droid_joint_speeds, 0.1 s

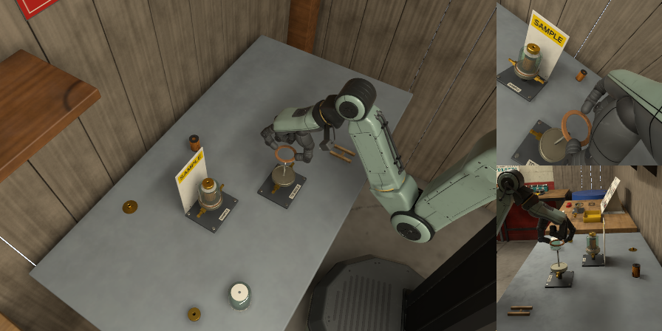R joints 22 4 140 8 -107 -1, 483 -108 158, 2 7 -100, 97 -25 0, 30, tips 22 22 132, 21 90 133, 8 53 77, -13 51 70. Torso joints 681. Camera 414 503 974, 16 -55 -82, -96 -27 0

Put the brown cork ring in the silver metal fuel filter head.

[0.00, -0.08, 0.00, 0.00, 0.08, -0.01, 0.87, 0.000, 0.000, 0.000, 0.000, 0.000, 0.000, 0.000, 0.000, 0.000, 0.000, 0.000, 0.000, 0.000]
